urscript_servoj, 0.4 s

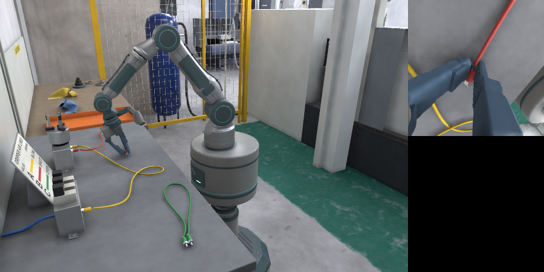R joints 14 29 108 -1 59 -104, 464 -111 22, -28 5 -96, -96 -2 28, 11. Torso joints 98. Base. Camera 768 1195 618, -44 -81 -38, -88 48 -1
servoj([0.2395, 0.5078, 1.8871, -0.0205, 1.0336, -1.8127])
rq_move(225)
set_torso([0.098])
set_base([0.000, 0.000, 0.0000])

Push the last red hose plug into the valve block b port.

servoj([0.2783, 0.3502, 1.9614, 0.2707, 0.9681, -1.8854])
rq_move(254)
set_base([0.000, 0.000, 0.0004])
